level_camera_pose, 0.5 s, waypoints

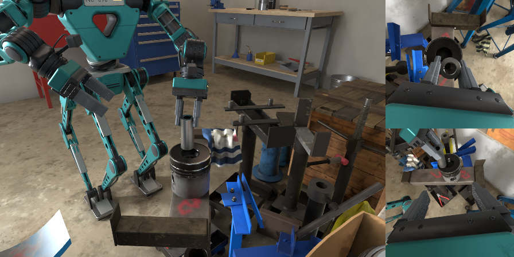R -222 233 611, 73 67 9, 12 0 -99, 94. L -17 315 666, -10 87 -48, -98 0 21, 40. Camera 1000, 0 45 89, 100 0 0
R445558403573567509512500401094 L496579416490587452402500521040

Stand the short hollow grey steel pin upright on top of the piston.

R444558403 L496580416490587452402500521070
